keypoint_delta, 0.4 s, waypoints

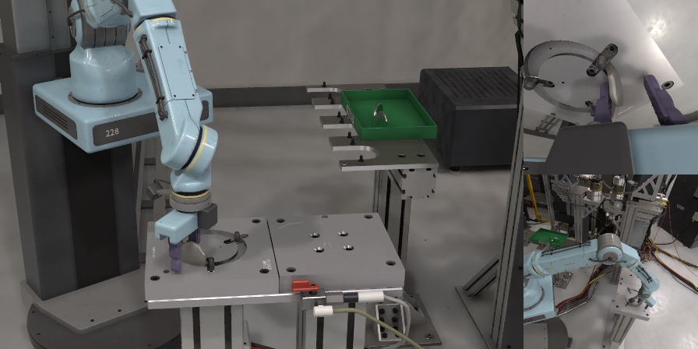R -117 730 1281, 0 100 0, -49 0 -87, 43. Base. Camera 1508, 0 42 91, 100 0 0

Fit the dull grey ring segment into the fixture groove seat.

R494406511 B500500500
